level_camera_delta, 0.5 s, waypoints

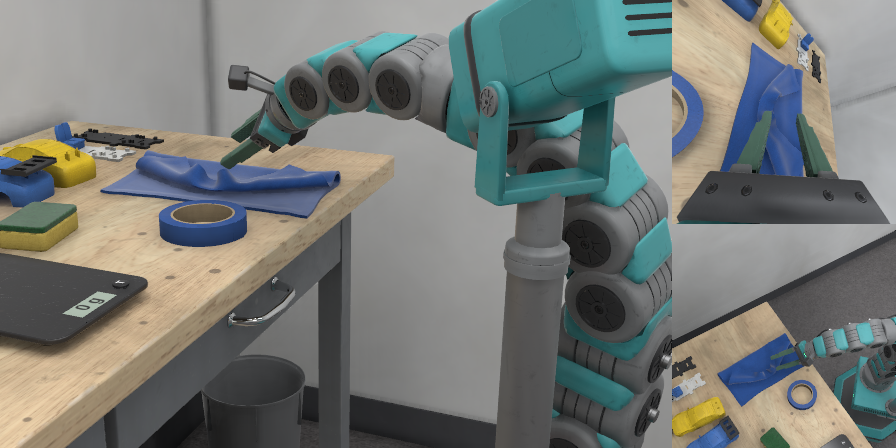R -141 351 1311, -56 53 64, 27 -61 74, 36. Camera 1325, 0 33 94, 100 0 0

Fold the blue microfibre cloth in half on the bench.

R533468514461497519500
